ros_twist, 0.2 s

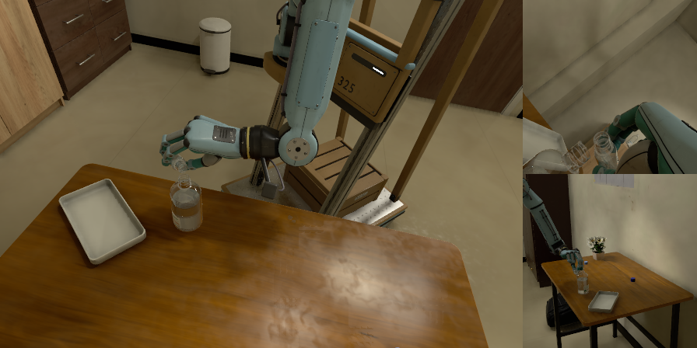R 736 193 147, 49 -52 -70, 68 -26 68, 21, tips 15 26 125, 24 61 125, 7 64 126, -10 42 56, -22 42 51. Camera 880 635 576, -45 -55 -71, -83 55 10

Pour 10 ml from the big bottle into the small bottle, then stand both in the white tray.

twist: {linear: {x: -0.011, y: 0.002, z: 0.027}, angular: {x: 0.24, y: -0.04, z: -0.02}}
gripper: {position: 0.006}
thumb: {thumb_x: 0.000, thumb_y: 0.000, thumb_z: 0.000}
index: {index_x: 0.000, index_y: 0.000, index_z: 0.000}
middle: {middle_x: 0.000, middle_y: 0.000, middle_z: 0.000}
ring: {ring_x: 0.000, ring_y: 0.000, ring_z: 0.000}
little: {little_x: 0.000, little_y: 0.000, little_z: 0.000}
